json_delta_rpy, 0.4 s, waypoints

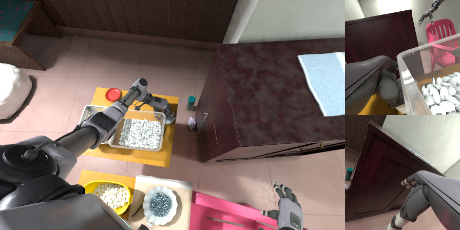R 373 -315 221, 23 7 -97, 97 9 24, 96, tips 15 -12 123, 26 105 124, 5 106 125, -16 106 122, -40 102 103. L 438 266 35, -12 -49 -86, -55 76 -36, 71, tips 15 13 123, 26 -103 125, 5 -43 74, -11 -40 66, -27 -38 60. Base. Head 38 69. Camera 204 35 905, 29 22 -93, 62 -79 0

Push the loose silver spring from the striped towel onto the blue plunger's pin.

{"right": {"position": {"x": -0.2, "y": 0.0, "z": 0.0}}, "left": {"position": {"x": -4.2, "y": 2.8, "z": -0.4}, "rotation": {"roll": 0.6, "pitch": -0.1, "yaw": -1.9}, "grip": 0.73, "thumb": {"thumb_x": -0.2, "thumb_y": -0.2, "thumb_z": 0.0}, "index": {"index_x": 0.2, "index_y": -1.9, "index_z": -0.8}, "middle": {"middle_x": 0.0, "middle_y": 0.0, "middle_z": 0.1}, "ring": {"ring_x": -0.1, "ring_y": 0.2, "ring_z": -0.4}, "little": {"little_x": -0.1, "little_y": 0.2, "little_z": -0.3}}, "base": {"forward": -0.3, "left": -0.1, "turn_left": 0.0}}
